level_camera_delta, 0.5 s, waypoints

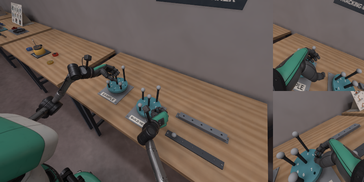R 92 571 407, -18 56 81, 98 0 22, 8, tips 16 35 125, 24 59 126, 6 58 126, -10 42 56, -22 42 51. L -130 452 569, 81 58 -7, -8 -1 -100, 52, tips 15 -14 125, 21 -80 126, 4 -81 125, -12 -81 122, -27 -83 109. Base. Camera 652, -2 71 70, 100 3 0

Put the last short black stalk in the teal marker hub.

R528503448500501499520t500488500i500512500m500513500r500499503l500499502 L500500500500500500501t500500500i500500500m500501501r500500500l499499500 B500500500
